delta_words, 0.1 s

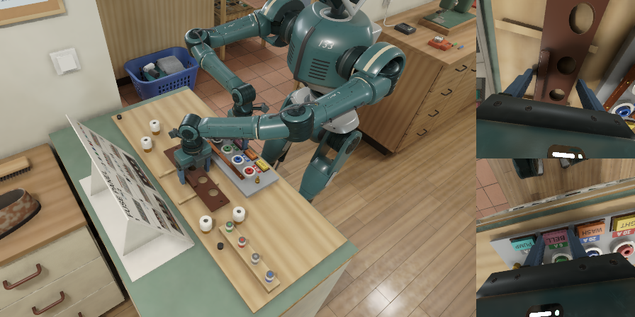R 50 831 873, 0 100 0, 59 0 -80, 43. L -102 843 721, 0 100 0, 80 0 60, 85. Base. Camera 873, 4 73 69, 100 -5 0

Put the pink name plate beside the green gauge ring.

R down 1 open 15 L up 1 close 30 B500500500
